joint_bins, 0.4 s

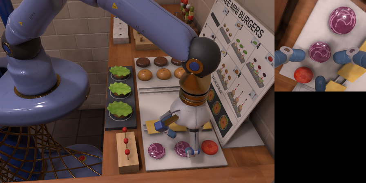R joints 27 42 4 74 -3 64 -124, 570 -230 950, 0 0 -100, -20 98 0, 47, tips 0 -34 137, 26 15 134, -26 15 134. Torso joints 530. Base. Camera 494 -612 1435, -9 76 -65, 99 10 -2

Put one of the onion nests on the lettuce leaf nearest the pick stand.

128 138 128 135 127 112 129 94 128 129 127 128 128 128 128 128 128 128 128 128 128
